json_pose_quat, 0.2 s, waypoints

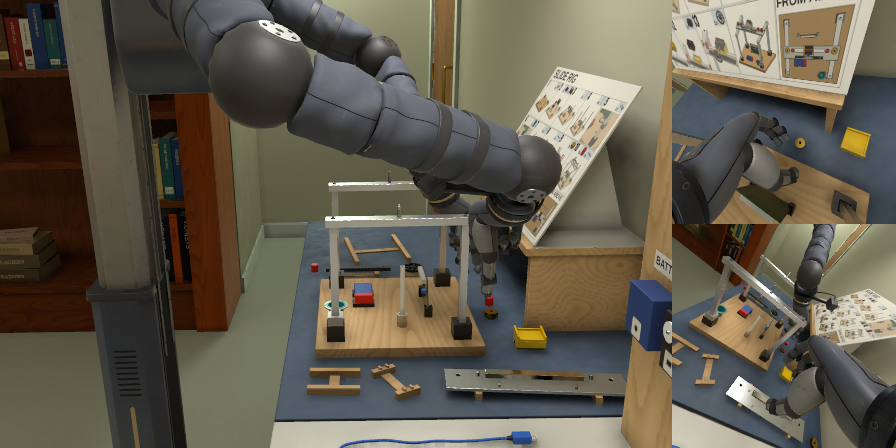R 458 -282 1023, 1 17 -99, 4 98 17, 41, tips 15 8 125, 15 86 126, 6 43 74, -10 40 66, -22 39 59. L 509 -18 924, 3 -31 -95, -70 -68 20, 41, tips 15 -19 125, 24 -75 125, 6 -75 125, -10 -40 66, -22 -39 59. Base. Camera 251 -1112 1362, 1 95 -30, 100 -2 -2
{"right": {"position": [0.458, -0.282, 1.023], "rotation": [0.002, 0.018, 0.996, 0.085], "gripper": 0.041, "thumb": [0.015, 0.008, 0.125], "index": [0.015, 0.086, 0.126], "middle": [0.006, 0.043, 0.074], "ring": [-0.010, 0.040, 0.066], "little": [-0.022, 0.039, 0.059]}, "left": {"position": [0.509, -0.018, 0.924], "rotation": [0.140, 0.914, -0.372, 0.075], "gripper": 0.041, "thumb": [0.015, -0.019, 0.125], "index": [0.024, -0.075, 0.125], "middle": [0.006, -0.075, 0.125], "ring": [-0.010, -0.040, 0.066], "little": [-0.022, -0.039, 0.059]}, "base": [0.000, 0.000, 0.000]}

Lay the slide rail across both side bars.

{"right": {"position": [0.458, -0.281, 1.023], "thumb": [0.015, 0.009, 0.125], "little": [-0.021, 0.039, 0.059]}, "left": {"position": [0.510, -0.016, 0.914], "rotation": [0.141, 0.914, -0.374, 0.075], "gripper": 0.042, "middle": [0.006, -0.074, 0.125], "little": [-0.021, -0.039, 0.059]}}
